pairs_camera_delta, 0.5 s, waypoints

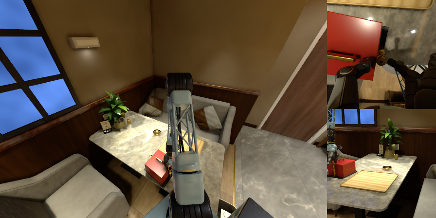R 57 502 929, -1 84 54, 87 28 -41, 34, tips 0 -30 176, 30 125 157, 0 27 178, -30 124 157. Base. Camera 1090, 0 -84 -55

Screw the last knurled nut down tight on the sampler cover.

position x=+0 y=-1 z=+1 rotation rx=+0.6 ry=-52.6 rz=-34.4 grip=+1 thumb thumb_x=+0 thumb_y=+0 thumb_z=+0 index index_x=+0 index_y=+0 index_z=+0 middle middle_x=+0 middle_y=+0 middle_z=+0 ring ring_x=+0 ring_y=+0 ring_z=+0 | base forward=+0 left=+0 turn_left=+0.0
